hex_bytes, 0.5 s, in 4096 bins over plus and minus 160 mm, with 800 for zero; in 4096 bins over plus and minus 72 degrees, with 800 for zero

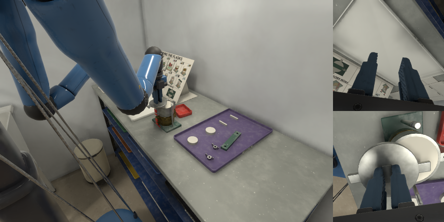R -67 416 788, -1 100 0, 81 0 59, 13. L -290 391 903, 20 91 37, -93 6 36, 35. Base. Camera 580, -3 52 85, 100 6 0

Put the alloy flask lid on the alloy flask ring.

8149D885B8097F8810FFF800800800800800800A1F800800800
